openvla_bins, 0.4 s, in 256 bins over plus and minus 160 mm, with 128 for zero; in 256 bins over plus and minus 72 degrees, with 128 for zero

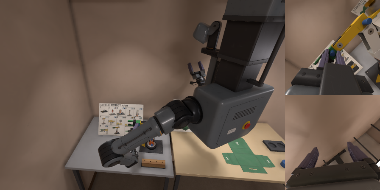R 419 -251 1157, -26 -95 18, -92 19 -35, 94. L -35 242 1111, 24 -59 77, 51 75 42, 25. Base. Camera 1017, 1 -87 -50

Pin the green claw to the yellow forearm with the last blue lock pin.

128 128 128 128 128 128 255 122 145 107 128 128 128 69 128 128 128
